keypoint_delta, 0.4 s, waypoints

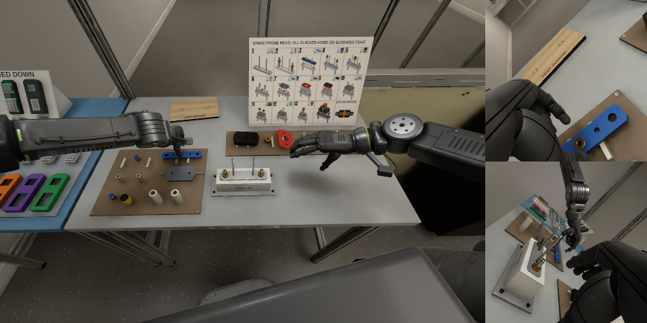R 177 420 312, -42 91 7, -89 -42 16, 81, tips 13 -10 103, 18 89 104, 3 90 105, -11 90 102, -24 88 86. L -198 483 409, 0 100 -1, 4 -1 -100, 22, tips 13 -15 104, 13 -63 105, 6 -37 62, -9 -34 55, -18 -32 50. Base. Head -13 53. Camera 534, 0 80 59, 100 0 0

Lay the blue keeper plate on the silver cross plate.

R500500500t500500500i500500500 L505535505500500502499499502t500500500i500500500m500500500r500500500l500500500 B500500500 E500500
